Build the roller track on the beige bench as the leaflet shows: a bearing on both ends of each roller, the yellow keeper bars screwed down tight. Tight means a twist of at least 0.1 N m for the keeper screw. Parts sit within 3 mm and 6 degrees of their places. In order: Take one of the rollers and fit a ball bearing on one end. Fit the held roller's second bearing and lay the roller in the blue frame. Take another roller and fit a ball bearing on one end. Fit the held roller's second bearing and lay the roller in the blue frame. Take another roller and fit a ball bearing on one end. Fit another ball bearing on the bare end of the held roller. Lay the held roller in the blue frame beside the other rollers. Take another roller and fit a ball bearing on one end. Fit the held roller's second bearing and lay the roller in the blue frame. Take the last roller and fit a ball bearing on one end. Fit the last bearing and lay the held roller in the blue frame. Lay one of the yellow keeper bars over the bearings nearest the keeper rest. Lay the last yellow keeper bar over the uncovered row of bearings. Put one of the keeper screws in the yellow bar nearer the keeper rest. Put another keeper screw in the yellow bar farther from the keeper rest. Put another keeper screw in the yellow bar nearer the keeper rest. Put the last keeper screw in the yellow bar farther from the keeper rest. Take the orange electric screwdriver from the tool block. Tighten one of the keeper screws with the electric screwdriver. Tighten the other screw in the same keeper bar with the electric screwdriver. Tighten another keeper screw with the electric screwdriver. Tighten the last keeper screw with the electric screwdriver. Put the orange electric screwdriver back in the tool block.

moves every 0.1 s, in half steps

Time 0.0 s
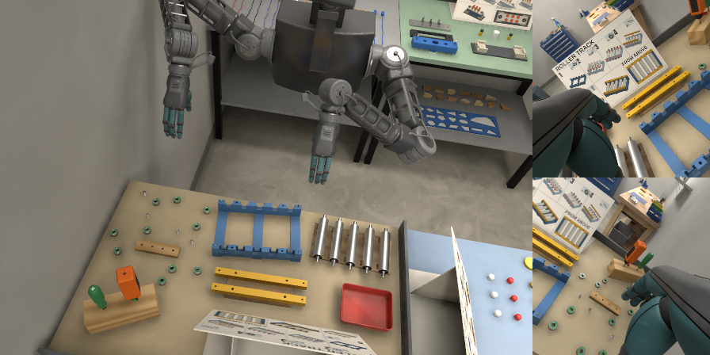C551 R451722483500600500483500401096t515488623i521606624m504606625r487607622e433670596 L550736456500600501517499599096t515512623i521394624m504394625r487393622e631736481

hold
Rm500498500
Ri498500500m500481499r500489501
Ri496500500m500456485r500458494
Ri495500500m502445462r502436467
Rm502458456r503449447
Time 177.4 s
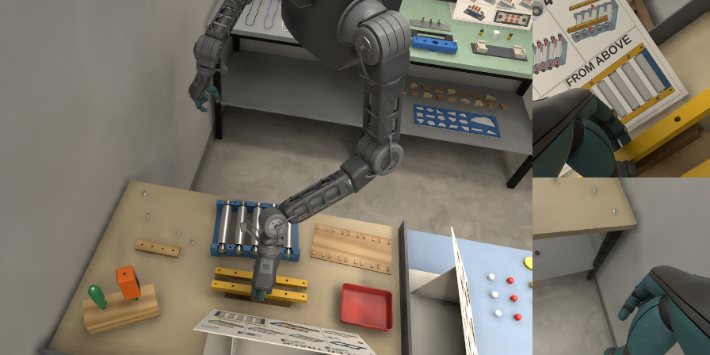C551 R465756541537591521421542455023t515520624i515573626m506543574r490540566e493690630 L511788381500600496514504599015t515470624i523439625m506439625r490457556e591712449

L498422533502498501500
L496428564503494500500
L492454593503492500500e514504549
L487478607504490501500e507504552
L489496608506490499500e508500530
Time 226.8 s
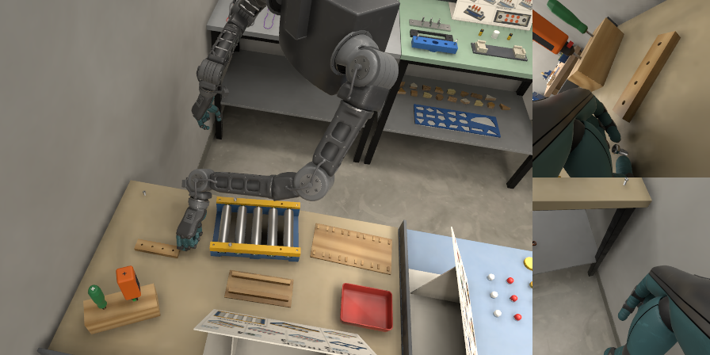C551 R465781544537591521421542455023t515520624i515573626m506543574r490540566e493715632 L458802424519596478552510585010t518471607i517435608m506456574r490460566e546727435

L500492500
hold
L500498500t499500500
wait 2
L500500500
hold
L501500498
hold
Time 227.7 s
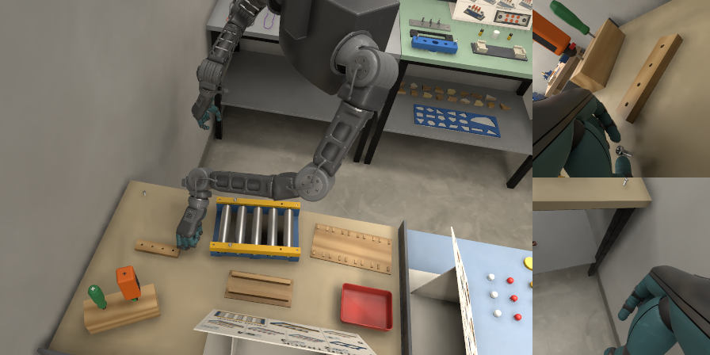C551 R465781544537591521421542455023t515520624i515573626m506543574r490540566e493715632 L458801424519596478552510585010t517471607i517435608m506456574r490460566e547727434

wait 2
Lt501495500i501506500
hold
Lt500496500
Lt500498500i501506500
Li500506500
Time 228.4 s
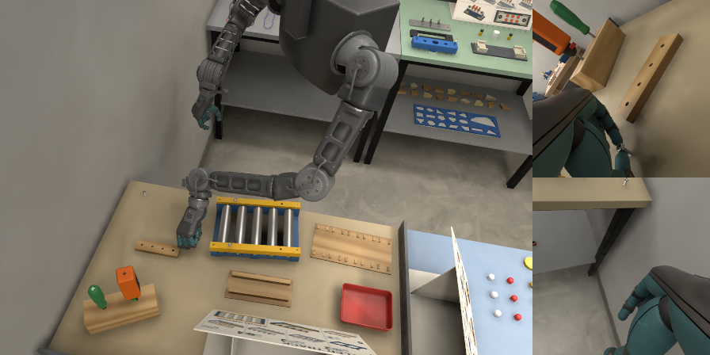C551 R465781544537591521421542455023t515520624i515573626m506543574r490540566e493715632 L459801424519596478552510585002t518466607i519441608m506456574r490460566e547727434

Lt500498500i500506500
Lt500501499i500501499r500500499
Li500500498m500500498
Lr500500498
L500498500t500498499i500502499
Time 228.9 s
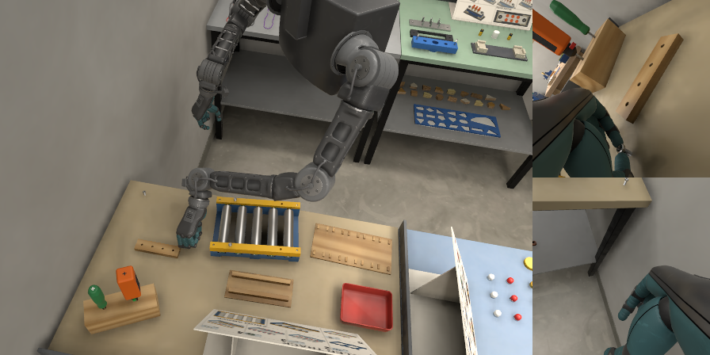C551 R465781544537591521421542455023t515520624i515573626m506543574r490540566e493715632 L458801424519596478552510585002t518468606i519444607m506456573r490460565e547727434

L500496500m500500499r500500498
L500490500m500500499
L500480500t500499500
L500460500
L504436498
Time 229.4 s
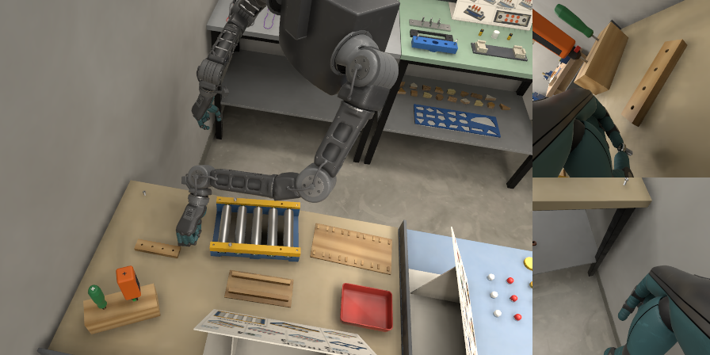C551 R465781544537591521421542455023t515520624i515573626m506543574r490540566e493715632 L459796424519596478552510585001t518466606i519444608m506456571r490460563e548727433

L514410495
L529398494e533486455
L568420488e562486449
L605454482e592488448
L631486479e614486452
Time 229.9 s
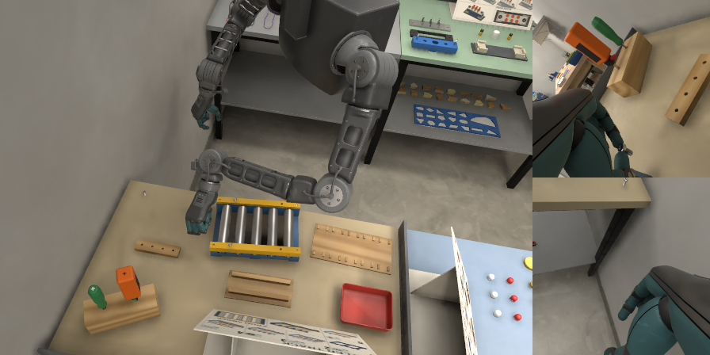C551 R465780544537591521421542455023t515520624i515573626m506543574r490540566e493714632 L471777421518596478552510585001t518466606i519444608m506456571r490460563e561724422

L635498481e618478457
L633500480e617466458
L631502479e614454462
L632502477498498499500e609440463
L631502479e603428463
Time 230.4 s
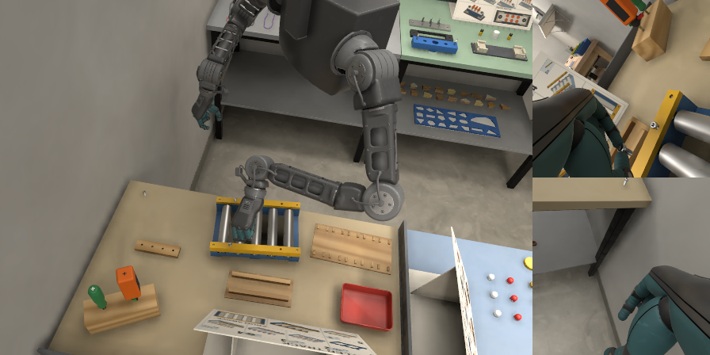C551 R465780544537591521421542455023t515520624i515573626m506543574r490540566e493714632 L504776416518596477552510585001t518466606i519444608m506456571r490460563e590714411

L627506481
L616512483
L583524488
L545536493
L516528499
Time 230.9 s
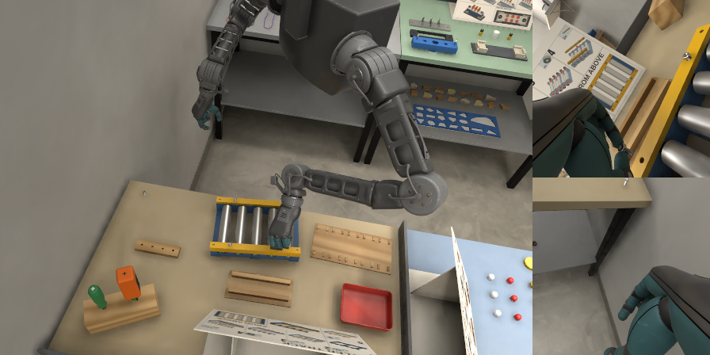C551 R465781544537591521421542455023t515520624i515573626m506543574r490540566e493715632 L529781412519596477551510585001t518466606i519444608m506456571r490460563e607699406

hold
hold
hold
hold
L500502497502500501500
L501508496501500506500
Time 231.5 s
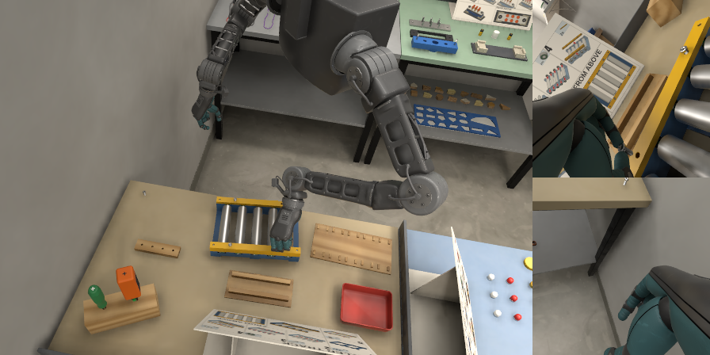C551 R465781544537591521421542455023t515520624i515573626m506543574r490540566e493715632 L529782412518596478551510585001t518466606i519444608m506456571r490460563e607699406

L502510494501500508500
L501510498501500508500
L500508497
L498508499
L500506500
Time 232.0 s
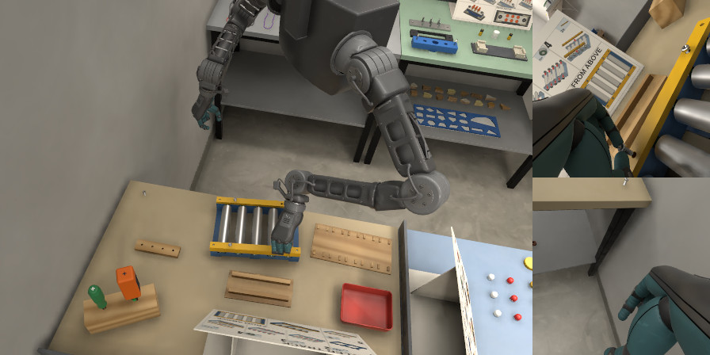C551 R465781544537591521421542455023t515520624i515573626m506543574r490540566e493715632 L529785411514597478550512585001t518466606i519444608m506456571r490460563e608699406

L500504500
L500504500
L500506500
L500506500
L500508500
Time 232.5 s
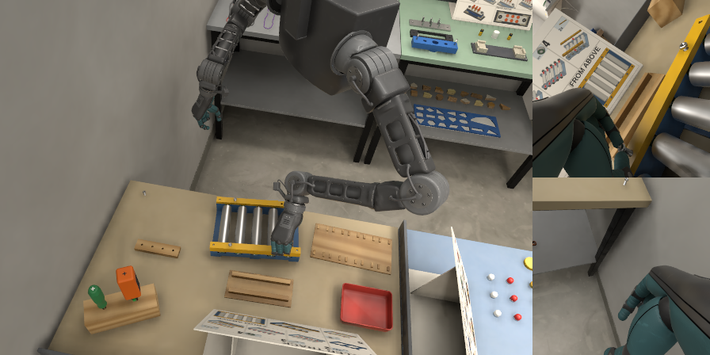C551 R465781544537591521421542455023t515520624i515573626m506543574r490540566e493715632 L529786411514597478550512585001t518466606i519444608m506456571r490460563e608699406

L500508500
L500506500
hold
hold
Lt500499499i500501500
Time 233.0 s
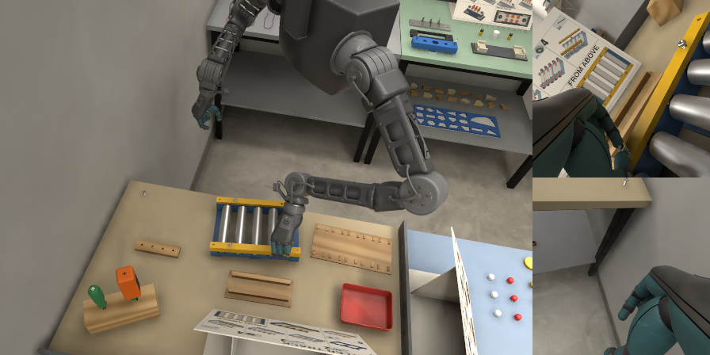C551 R465781544537591521421542455023t515520624i515573626m506543574r490540566e493715632 L529787411514597478550512585000t518466606i519444608m506456571r490460563e608700407

hold
Lt500501500i500499500
Lt500503500i500497499
Lt500506500i499495499
Lt500507502i499491500m500500501r500500501
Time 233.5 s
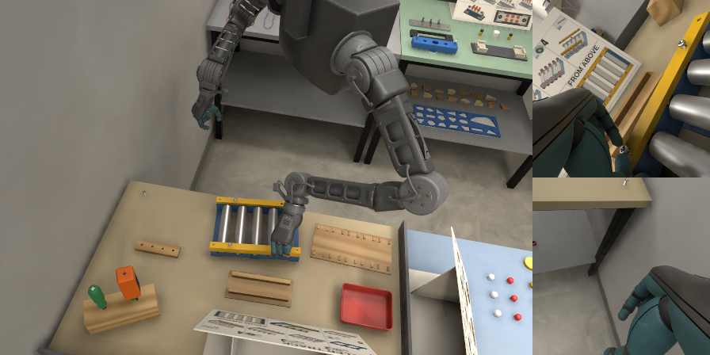C551 R465781544537591521421542455023t515520624i515573626m506543574r490540566e493715632 L529787411514597478550512585005t518469606i518442607m506456571r490460563e608700407

Lt500503500i499493500m500500502r500500502
hold
Li500499500m500500502r500500502
L495482504t500499500
L484458508500502500500
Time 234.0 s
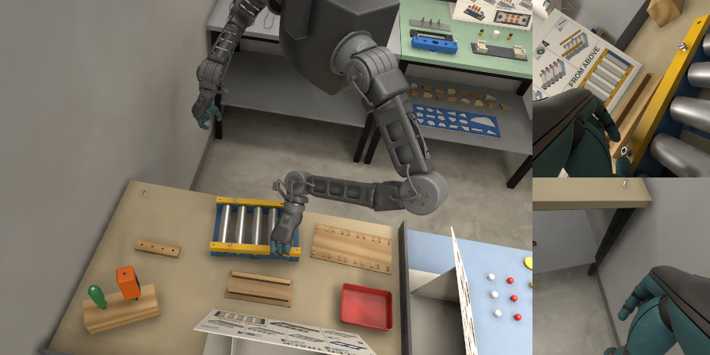C551 R465781544537591521421542455023t515520624i515573626m506543574r490540566e493715632 L529785412514597478551512585011t518472606i518435608m506457574r490460566e608700407

L454452523500506500500
L420466539500512500500e459546512
L397484554500518500500e438568524
L389494555498520499500e427572529
L389500555498522499500
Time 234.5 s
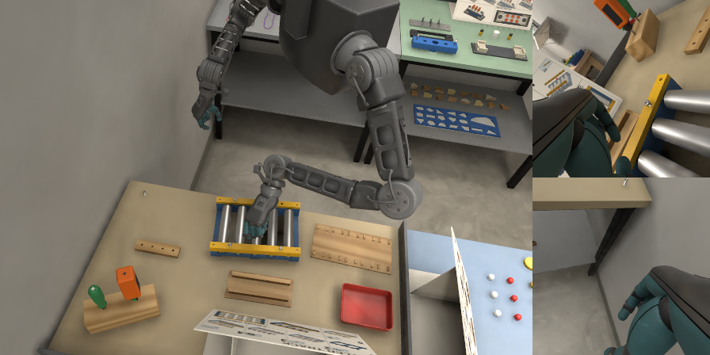C551 R465781544537591521421542455023t515520624i515573626m506543574r490540566e493714632 L507779423511596476561512578011t518471606i518435608m506457574r490460566e597711410

L387500557500524500500
L389498558500524500500
L390498556500524500500
L390498556498526499500e410530529
L389500555498526499500e408522528
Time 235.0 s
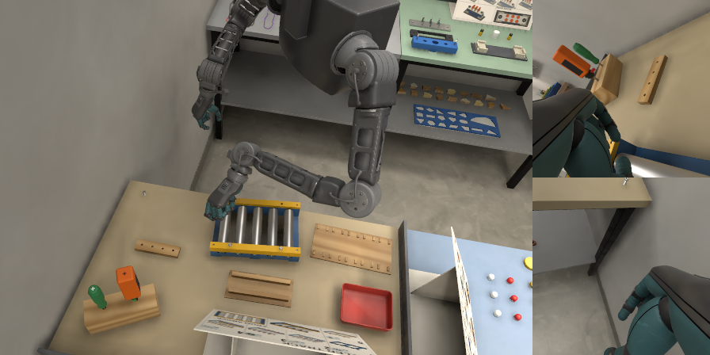C551 R465781544537591521421542455023t515520624i515573626m506543574r490540566e493715632 L478779437507596473577512563011t518471606i518435608m506457574r490460566e575723419

L389498555500526500500e409516530
L390500556500526500500e413512535
L390498556500528500500e413504535
L390498556500528500500e413498538
L389498555500526500500e412494540
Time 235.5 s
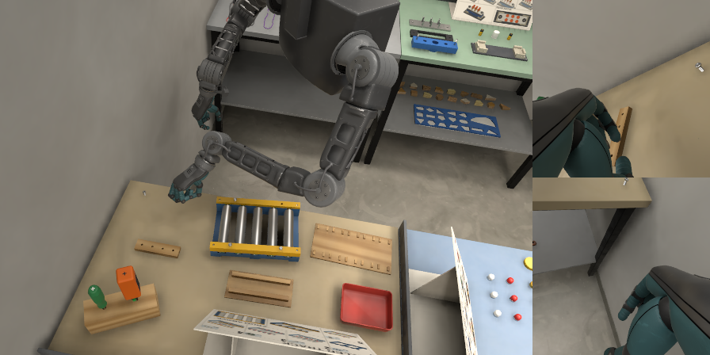C551 R465780544537591521421542455023t515520624i515573626m506543574r490540566e493714632 L450778451502596472589511543011t518471606i518435608m506457574r490460566e552725428

L390500556500526500500e411488544
L390500556500526500500e412484547
L390498556500524500500e412476553
L391504555500522500500
L394514554500522500500
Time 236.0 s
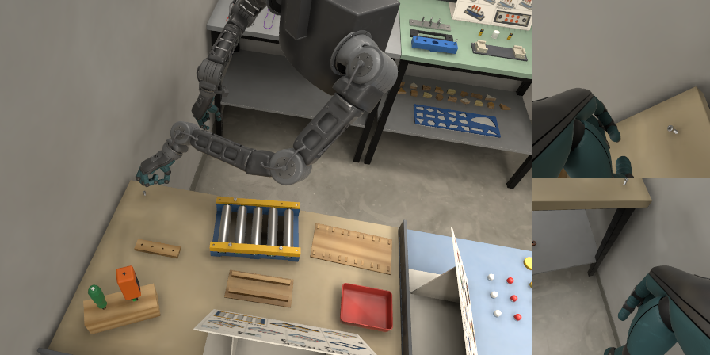C551 R465781544537591521421542455023t515520624i515573626m506543574r490540566e493715632 L422779465497596471597510524011t518471606i518435608m506457574r490460566e529721442

L416546545500522500500e424460561
L442576532500520500500e435458552
L472580512500514500500e456468537
L490566503502508501500e474482528
L500540500e489492515
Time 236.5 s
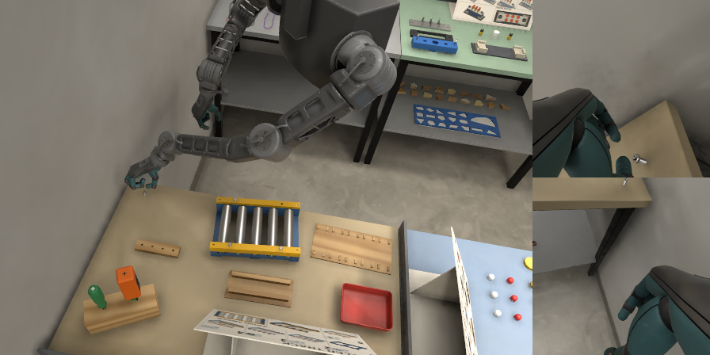C551 R465781544537591521421542455023t515520624i515573626m506543574r490540566e493715632 L411794471494596471599510511011t518471606i518435608m506457574r490460566e515712455

hold
hold
hold
L501504498
L500508497
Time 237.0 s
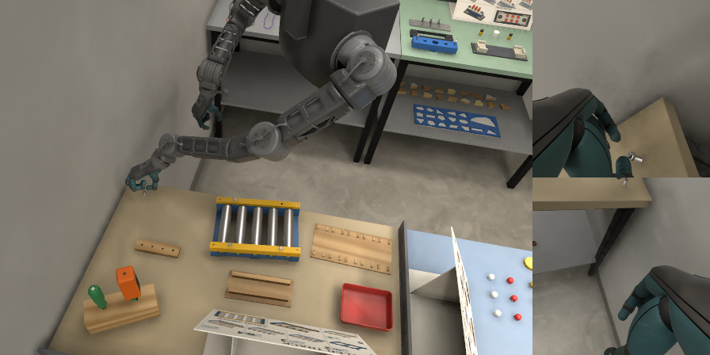C551 R465781544537591521421542455023t515520624i515573626m506543574r490540566e493715632 L411796471493596472599510511011t518471606i518435608m506457574r490460566e514712456

L500510497
L501510498
L501512498
L500512500
L500512500
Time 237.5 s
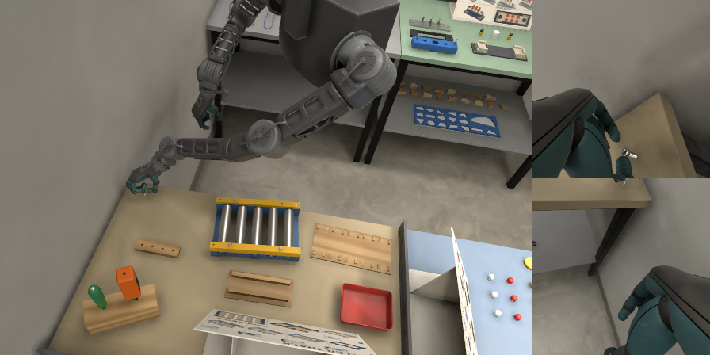C551 R465781544537591521421542455023t515520624i515573626m506543574r490540566e493715632 L411798470493596472599510511011t518471606i518435608m506457574r490460566e514712458

L499512502
L500512500
L500512500
L500512500
L500512500
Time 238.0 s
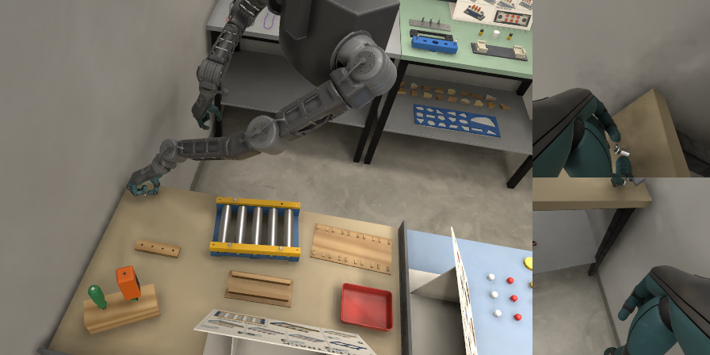C551 R465781544537591521421542455023t515520624i515573626m506543574r490540566e493715632 L411802470493596472599510511011t518471606i518435608m506457574r490460566e513712462

L500512500
L500512500
L500512500
L500500500
L501498498
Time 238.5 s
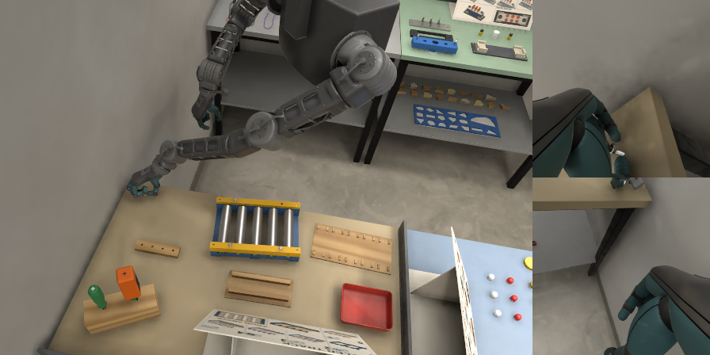C551 R465781544537591521421542455023t515520624i515573626m506543574r490540566e493715632 L411803471494596472599510511010t517471606i518435608m506457574r490460566e513711465

hold
hold
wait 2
L501494498
L501488498
L501488498
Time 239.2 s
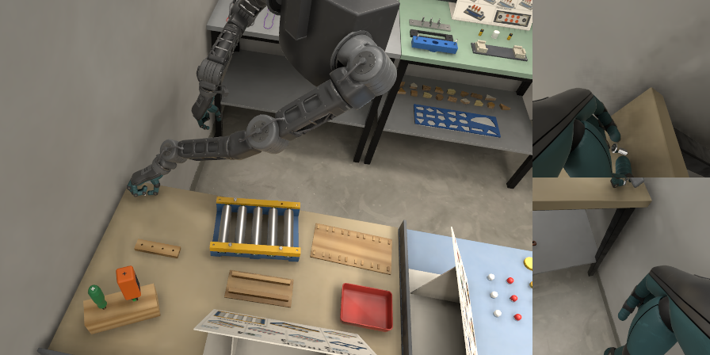C551 R465781544537591521421542455023t515520624i515573626m506543574r490540566e493715632 L411802470494596472599510511010t517471606i518435608m506457574r490460566e513712462

L499490502
hold
hold
hold
L498500499
hold
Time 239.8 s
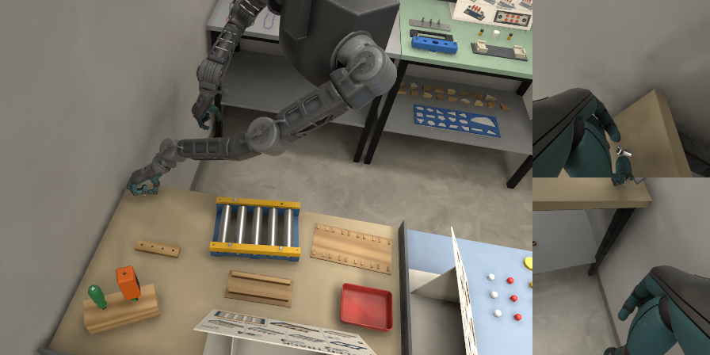C551 R465781544537591521421542455023t515520624i515573626m506543574r490540566e493715632 L411801470493596472599510511010t517471606i518435608m506457574r490460566e514712461

L498500499
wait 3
Lt500495500i500505500
hold
Lt500496500i500505500
Lt500498500i501505500
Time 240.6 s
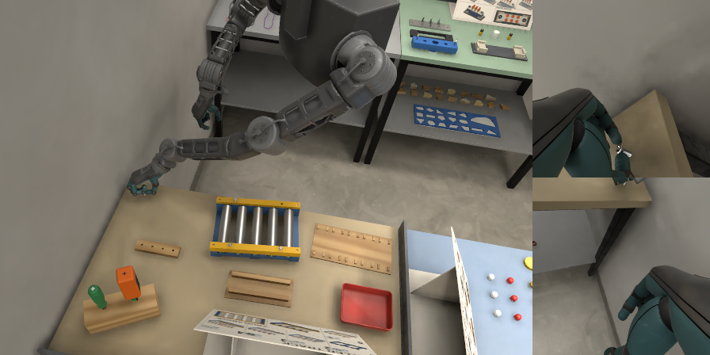C551 R465781544537591521421542455023t515520624i515573626m506543574r490540566e493715632 L411801470493596472599510511004t517467606i518439608m506457574r490460566e514712461

Li501505500
Lt500503500i501505500
Lt500504500i500503500
Lt500500499i500500499m500500499r500500499
Lt500497499i500500499m500500498
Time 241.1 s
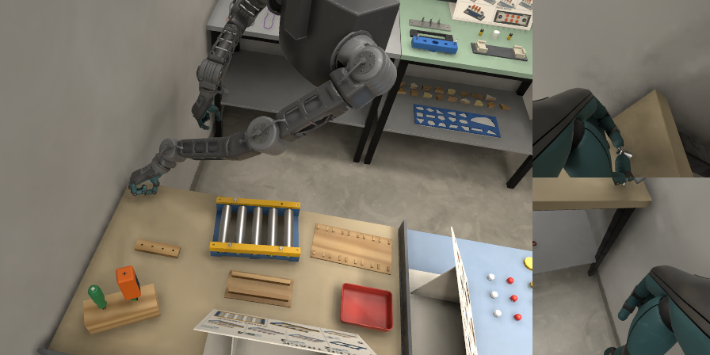C551 R465781544537591521421542455023t515520624i515573626m506543574r490540566e493715632 L411801470493596472599510511003t517469606i519444608m506457574r490460566e514712461

L500498500r500500498
L500492500m500500498
L500484500i500501500
L500470500
L500452500
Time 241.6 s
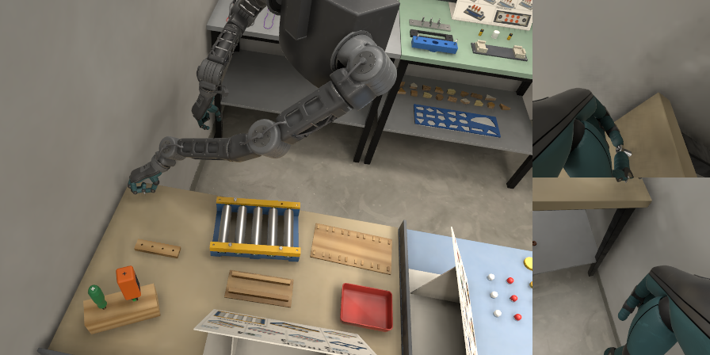C551 R465781544537591521421542455023t515520624i515573626m506543574r490540566e493715632 L411797470493596472599510511001t517466606i519443608m506457571r490460564e514712457

L504428498i500502499r500499499e506488433
L515402496e512482415
L542406493
L581434490
L614468486
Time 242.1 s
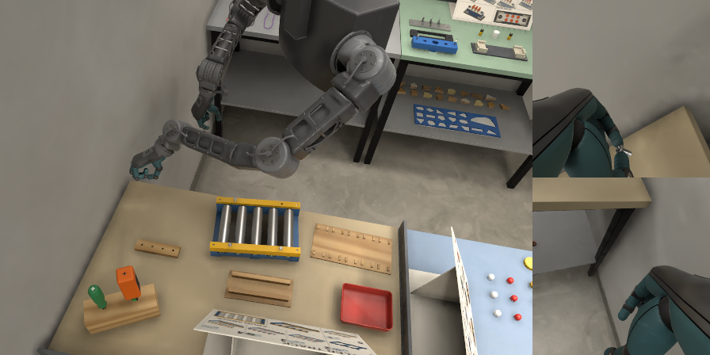C551 R465780544537591521421542455023t515520624i515573626m506543574r490540566e493715632 L419778469493596472599511511001t517466606i519444608m506457571r490459563e521711437

L628490484e584516415
L628500484e584512425
L628504484e587508435
L631504483e589506441
L631504483e590500447
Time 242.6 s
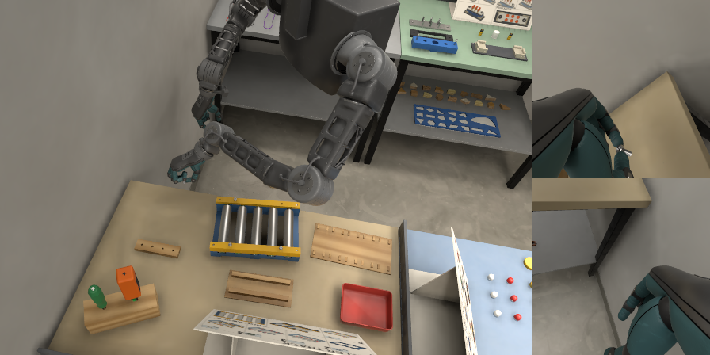C551 R465780544537591521421542455023t515520624i515573626m506543574r490540566e493714632 L451776465493596472599511511001t517466606i519444608m506457571r490459563e543714418

L628502484498500499500e590496451
L628502484e590490457
L629504485e593486461
L629504485e593480464
L628502484e592474468
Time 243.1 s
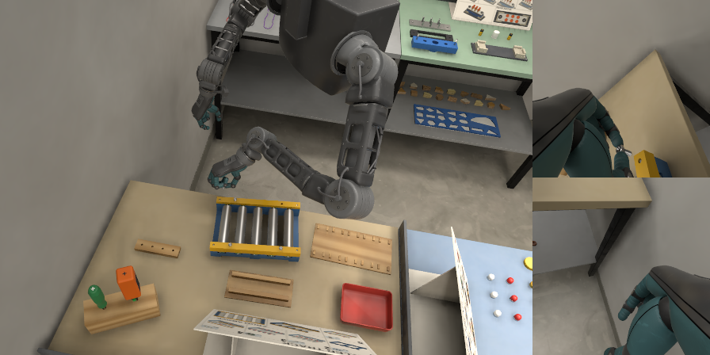C551 R465781544537591521421542455023t515520624i515573626m506543574r490540566e493715632 L483776461493596471599511511001t517466606i519444608m506457571r490459563e566711407

L625500484e593468471
L627502485e592462475
L627502485
L623504483
L618510484
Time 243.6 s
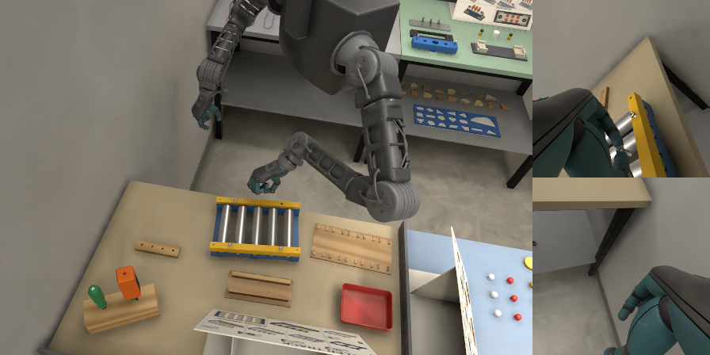C551 R465781544537591521421542455023t515520624i515573626m506543574r490540566e493715632 L515776457493596471599510511001t517466606i519444608m506457571r490459563e590701401

L593522488
L556534494
L524534498
L506520499
hold
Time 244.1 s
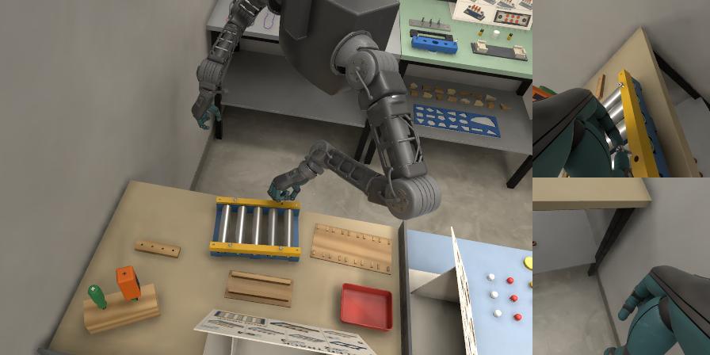C551 R465781544537591521421542455023t515520624i515573626m506543574r490540566e493715632 L529782455493596471599510511001t517466606i519444608m506457571r490459563e598697401

hold
hold
L500502500
L502506497
L502510497
L502508497
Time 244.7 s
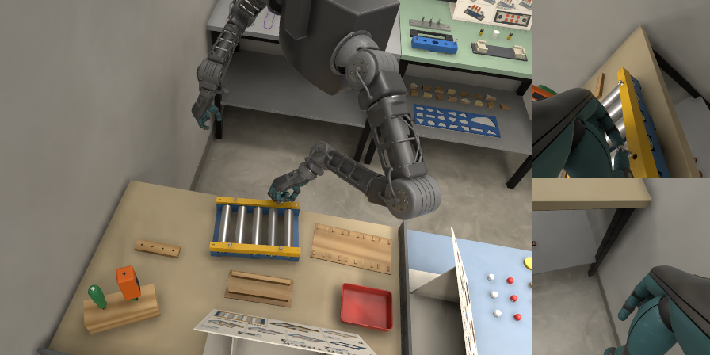C551 R465781544537591521421542455023t515520624i515573626m506543574r490540566e493715632 L529784454493596471599510511001t517466606i519444608m506457571r490459563e598697401

L500506500
L500506500
L500506500
L500506500
L500506500
